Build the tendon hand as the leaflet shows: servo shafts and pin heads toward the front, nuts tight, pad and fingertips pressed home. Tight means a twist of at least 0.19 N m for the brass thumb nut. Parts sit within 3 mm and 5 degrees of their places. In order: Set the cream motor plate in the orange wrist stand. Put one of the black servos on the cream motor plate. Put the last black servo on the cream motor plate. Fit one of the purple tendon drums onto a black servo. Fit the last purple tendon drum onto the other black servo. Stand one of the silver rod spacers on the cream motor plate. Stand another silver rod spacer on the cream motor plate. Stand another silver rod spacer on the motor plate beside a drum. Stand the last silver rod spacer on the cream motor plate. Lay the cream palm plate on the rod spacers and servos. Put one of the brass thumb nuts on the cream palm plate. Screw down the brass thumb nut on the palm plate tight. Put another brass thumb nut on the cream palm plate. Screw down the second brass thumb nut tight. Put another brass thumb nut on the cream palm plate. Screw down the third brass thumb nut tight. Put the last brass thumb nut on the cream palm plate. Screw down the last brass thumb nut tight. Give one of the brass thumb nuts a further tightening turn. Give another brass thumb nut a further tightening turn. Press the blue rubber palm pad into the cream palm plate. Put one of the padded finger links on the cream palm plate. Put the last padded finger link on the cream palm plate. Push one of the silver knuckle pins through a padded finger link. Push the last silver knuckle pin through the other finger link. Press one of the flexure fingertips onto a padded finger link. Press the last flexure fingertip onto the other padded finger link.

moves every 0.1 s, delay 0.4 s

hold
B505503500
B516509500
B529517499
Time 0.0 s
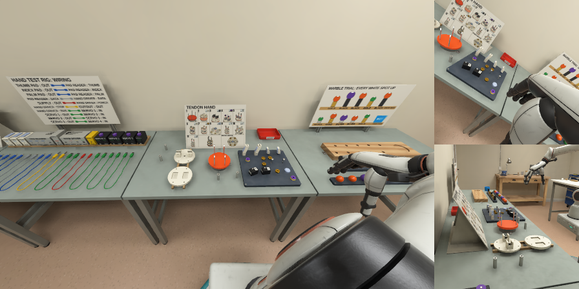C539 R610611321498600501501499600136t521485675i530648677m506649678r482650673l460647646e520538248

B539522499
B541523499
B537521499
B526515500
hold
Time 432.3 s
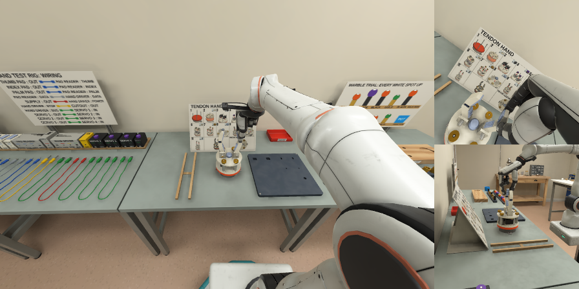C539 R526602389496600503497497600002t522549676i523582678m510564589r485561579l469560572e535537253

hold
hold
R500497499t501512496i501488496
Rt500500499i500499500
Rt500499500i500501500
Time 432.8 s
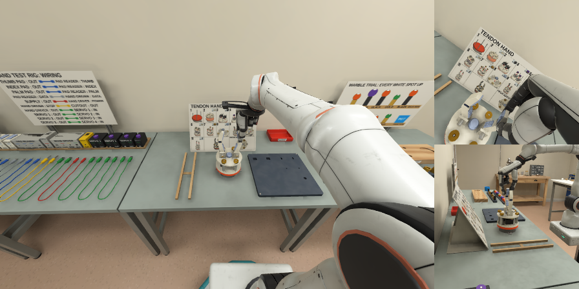C539 R526601389496600502497498600003t522549676i523582678m510564589r485561579l469560572e535536253

Rt500499500i500502500
Rt500499500i500502499
Rt500498500i500502500
Rt500494500i499507500m500497504r500498505l501497503
Rm500499505l500498504
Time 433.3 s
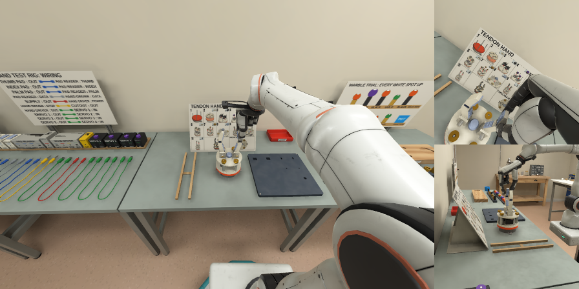C539 R526600389496600502497498600006t522547676i523584678m510564589r485561579l469560572e535537252

Rm499499511r501496506l501497508
Ri499502500m499501507r500499507l501499505
Rm500500504
Rm500500503r500500506l501500502
Rm500500503r500500503l500500502
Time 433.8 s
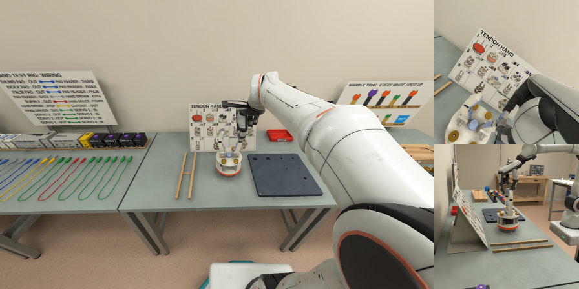C539 R526600389496600502497498600015t522541676i522592678m509562595r486558585l469557577e535537252

Rm500500503r500500503l500500502
Rm500500503r500500502l500500502
R501490499m500500503l501500502
R502475499
R510465499t500493500i500506500l501499501
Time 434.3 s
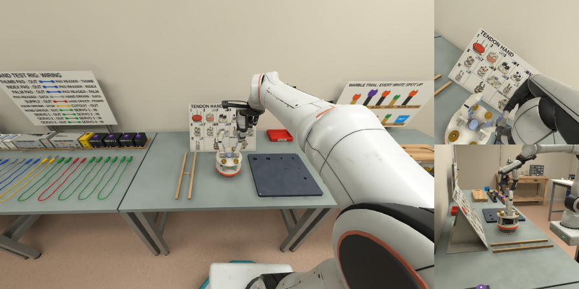C539 R526601389496600502497498600016t522541676i522593678m509562602r486557592l469556582e535536253

R522465500t500487500i500512500
R534471500t500487500i500513500
R544479500
R549484500
R549485500m500500501
